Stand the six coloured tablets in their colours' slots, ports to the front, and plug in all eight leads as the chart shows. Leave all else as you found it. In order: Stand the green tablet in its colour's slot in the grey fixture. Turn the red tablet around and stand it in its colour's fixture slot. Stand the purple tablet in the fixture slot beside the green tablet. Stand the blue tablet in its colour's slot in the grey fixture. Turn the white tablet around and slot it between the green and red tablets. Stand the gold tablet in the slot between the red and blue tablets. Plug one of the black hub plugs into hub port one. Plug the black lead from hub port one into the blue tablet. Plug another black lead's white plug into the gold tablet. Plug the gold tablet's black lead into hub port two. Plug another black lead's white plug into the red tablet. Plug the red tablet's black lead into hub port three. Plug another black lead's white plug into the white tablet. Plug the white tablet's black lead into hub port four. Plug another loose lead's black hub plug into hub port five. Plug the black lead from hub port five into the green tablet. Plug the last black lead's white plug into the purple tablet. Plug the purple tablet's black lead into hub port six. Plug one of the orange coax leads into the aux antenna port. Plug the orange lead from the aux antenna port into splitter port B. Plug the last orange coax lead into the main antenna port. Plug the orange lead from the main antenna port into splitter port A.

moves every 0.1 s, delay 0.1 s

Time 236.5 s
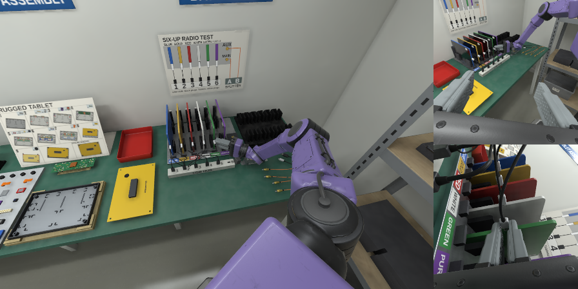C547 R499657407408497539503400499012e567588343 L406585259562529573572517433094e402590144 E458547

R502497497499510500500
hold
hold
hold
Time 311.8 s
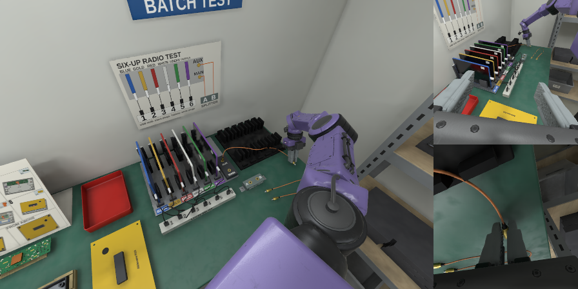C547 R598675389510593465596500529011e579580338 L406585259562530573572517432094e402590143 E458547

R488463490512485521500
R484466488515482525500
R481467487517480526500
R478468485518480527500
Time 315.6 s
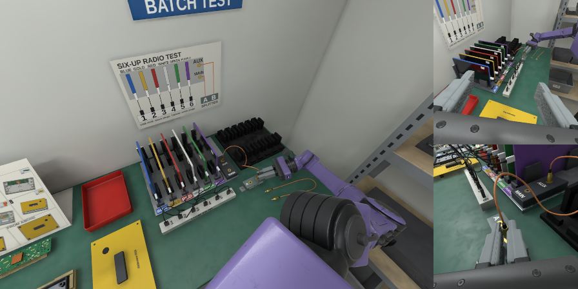C547 R548668362408537488487500599011e601613292 L406585259562529573572517433094e402590144 E458547

R501509500
R500510500
R500511500
R501511500
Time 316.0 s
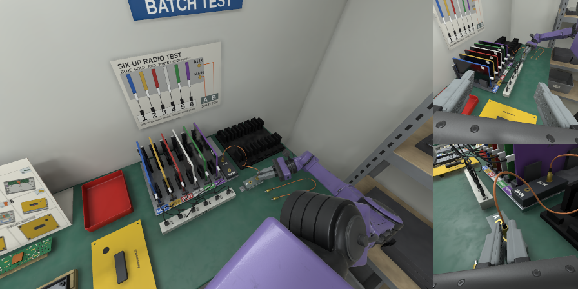C547 R548669362407536488487500599011e601613294 L406585259562529573572517433094e402590144 E458547

hold
R501507500
hold
hold
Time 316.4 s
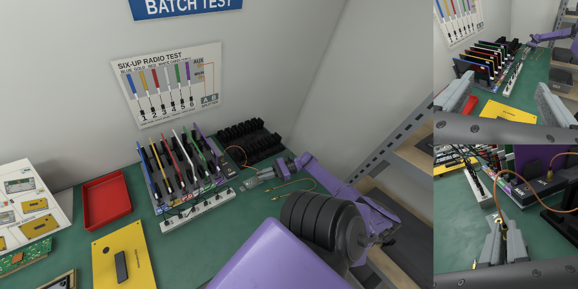C547 R548670363407535488487500599011e600614294 L406585259562529573572517433094e402590144 E458547

R501503500
R501500500500500498514
R501499500500500498511
hold
hold
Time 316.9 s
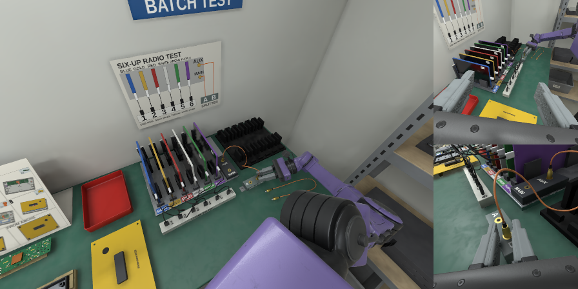C547 R548670362408536488487500599022e600613293 L406585259562529573572517432094e402590143 E458547

R500499499500500500500
hold
R500500500
hold
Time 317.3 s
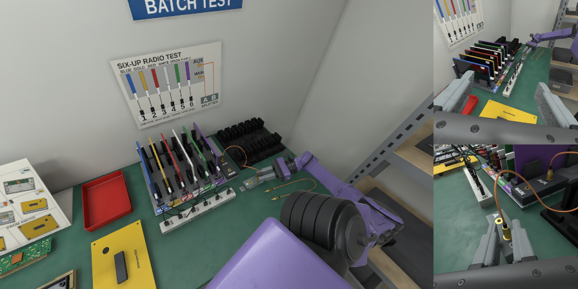C547 R548670362408537488487500599022e601613293 L406585259562529573572517433094e402590144 E458547

hold
hold
R510495501
R521491502
R534484504498501499500
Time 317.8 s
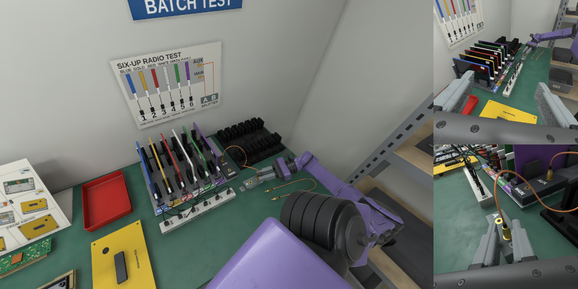C547 R549669362408537488487500599022e601613293 L406585259562529573572517433094e402590144 E458547

R540480504495503497500
R533477503486509492500
R522477501477515486500
R511478498470521482500
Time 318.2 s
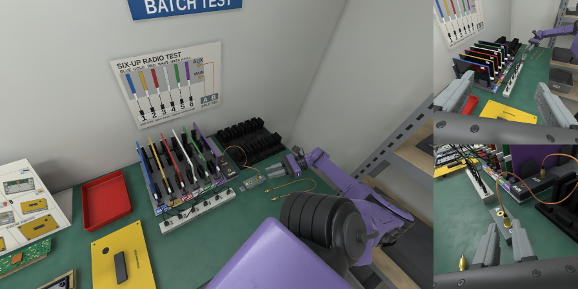C547 R559664363408539489491505599022e604608293 L406585259562529573572517432094e402590144 E458547

R505480496466525480500
R503483496465527480500
R503486495465529480500
R503489496465531480500
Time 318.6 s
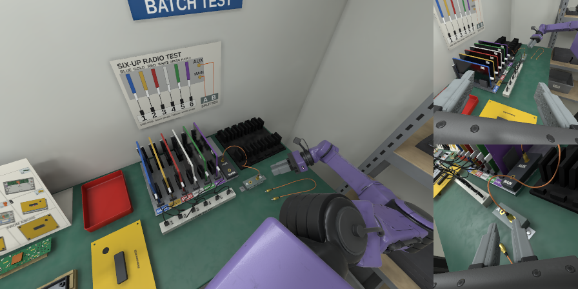C547 R562658362416554495518537591022e609602286 L406585259562529573572517432094e402590144 E458547

R503493495466532481500
R503496495467534482500
R503498494468535482500
R503500493469536483500
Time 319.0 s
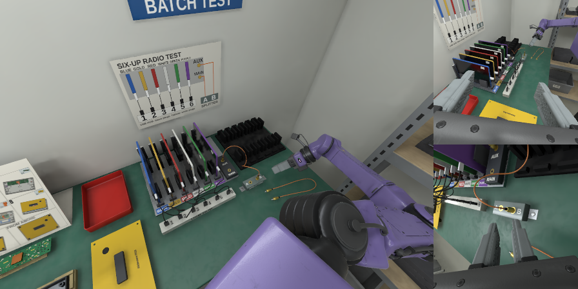C547 R563655361427569498553558561022e611597281 L406585259562529573572517432094e402590144 E458547

R503500493469537484500
R503500493470538485500
R503501493471539485500
R502502493472540486500
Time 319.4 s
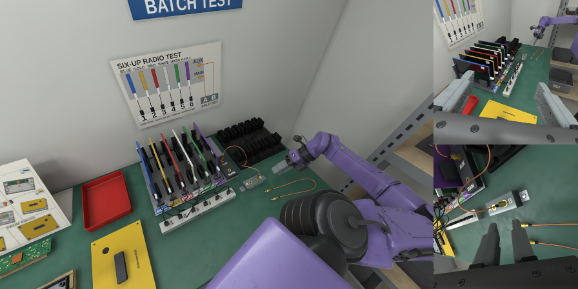C547 R564655358442581499581558509022e613592279 L406585259562529573572517433094e402590144 E458547

R502503492473540486500
R502506492473541487500
R502509492474542488500
R502513492474542488500
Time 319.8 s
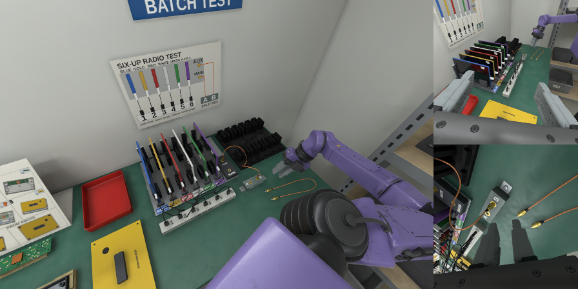C547 R565656356452588497582544465022e613590279 L406585259562529573572517433094e402590144 E458547

R501518493475542489500
R501521493476540489500
R501522494478538490500
R501519494482532492500
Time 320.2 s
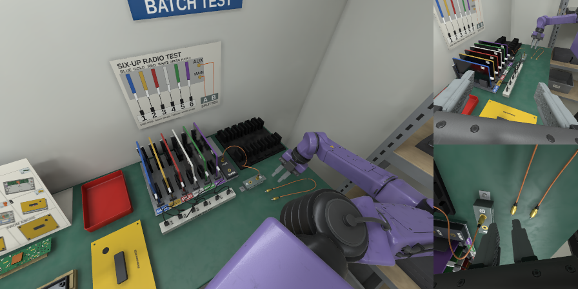C547 R565661354460591492561520423022e613590281 L406585259562529573572517433094e402590144 E458547

R501515495486525494500
R501510497492516496500
R500505498
hold
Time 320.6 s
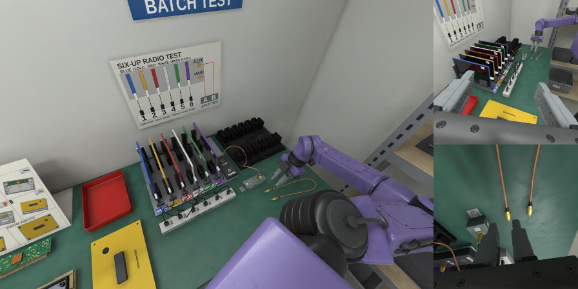C547 R565666352464592488536502407022e612592283 L406585259562529573572517433094e402590144 E458547

hold
hold
hold
R498508498
R495517495
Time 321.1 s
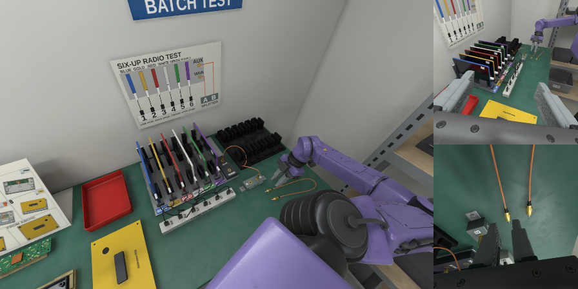C547 R565667352464593488533500406022e612592283 L406585259562529573572517433094e402590144 E458547

R493524494
R491527495
R491526495
R491524496
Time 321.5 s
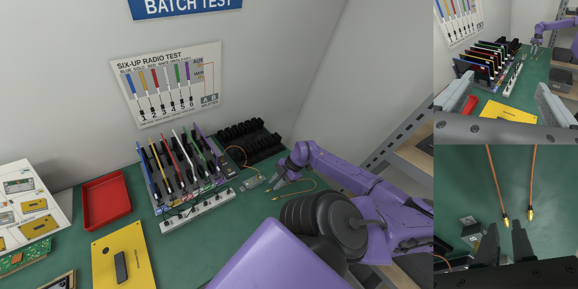C547 R564672351464593488533500406022e612594284 L406585259562529573572517433094e402590144 E458547

R493519496
R495513497
hold
R499503500
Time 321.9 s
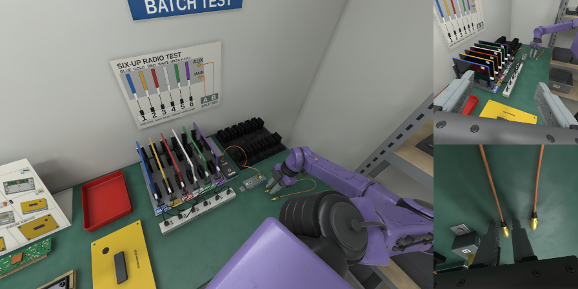C547 R561679350464593488533500406022e611597285 L406585259562529573572517433094e402590144 E458547

R499502500499500500478
hold
hold
hold
